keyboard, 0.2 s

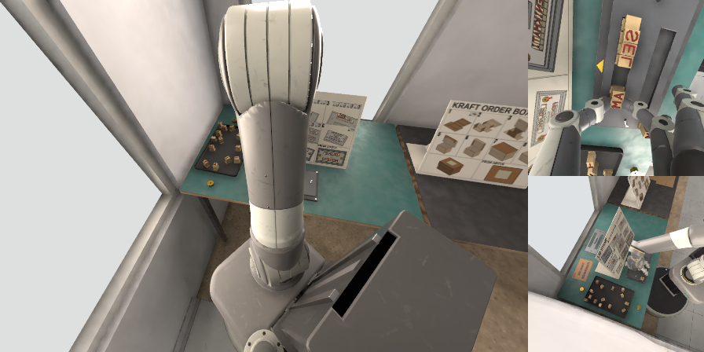R 44 633 504, -1 100 -8, -6 -8 -99, 15, tips 0 -20 176, 30 101 174, 0 18 178, -30 94 176. Base. Head -42 54. Camera 679, 0 81 59, 100 0 0

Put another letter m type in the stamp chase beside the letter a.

> d11 s2 x14
